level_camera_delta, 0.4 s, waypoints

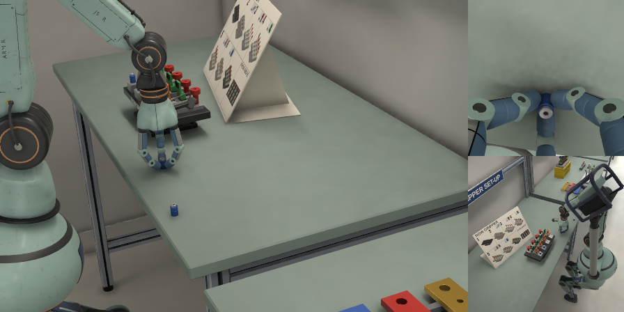R -200 707 1467, 1 100 0, 11 0 -99, 11, tips 0 -14 146, 12 7 145, -11 6 146. Base. Camera 724, -3 43 90, 100 6 0

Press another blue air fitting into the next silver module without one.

R500500500499500501489t500512495i485492492m515492492 B501500500
